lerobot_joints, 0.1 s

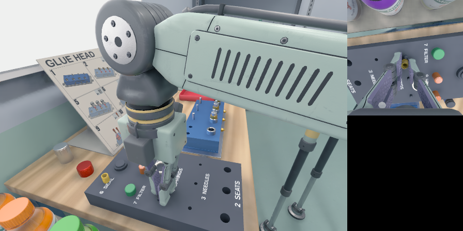R joints -35 101 79 86 -101 -101 -91, 772 -88 21, 0 0 -100, 61 -79 0, 11. Torso joints 586. Base. Camera 828 105 277, -37 -80 -48, -89 45 -6
{"j1.pos": -35.0, "j2.pos": 101.0, "j3.pos": 79.2, "j4.pos": 86.3, "j5.pos": -100.5, "j6.pos": -101.3, "j7.pos": -91.2, "grip.pos": 9, "t1.pos": 586.4, "forward.pos": 0.0, "left.pos": 0.0, "turn_left.pos": 0.0}

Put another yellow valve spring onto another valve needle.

{"j1.pos": -34.8, "j2.pos": 101.8, "j3.pos": 78.3, "j4.pos": 86.2, "j5.pos": -101.2, "j6.pos": -102.2, "j7.pos": -91.6, "grip.pos": 5, "t1.pos": 586.5, "forward.pos": 0.0, "left.pos": 0.0, "turn_left.pos": 0.0}
